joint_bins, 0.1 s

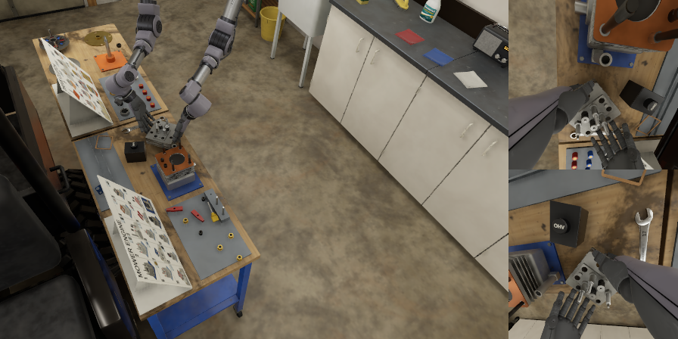R joints 23 -8 60 33 -82 89, 515 -29 122, 0 97 -22, 0 -22 -97, 31, tips 55 104 75, 30 144 96, 5 156 99, -20 145 97, -44 122 85. L joints 23 -10 59 31 -81 89, 516 12 121, 0 -97 -22, 0 -22 97, 31, tips 55 -104 75, 30 -144 97, 5 -155 100, -20 -145 97, -44 -122 86. Torso joints 682. Base. Camera 1528 596 1256, -61 -9 -78, -26 96 9

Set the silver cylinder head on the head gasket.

128 128 129 128 127 129 42 128 128 128 128 128 128 128 127 129 128 128 128 128 128 128 128 128 128 128 128 128 42 128 128 128 128 128 128 128 129 129 128 128 128 128 128 128 128 128 128 128
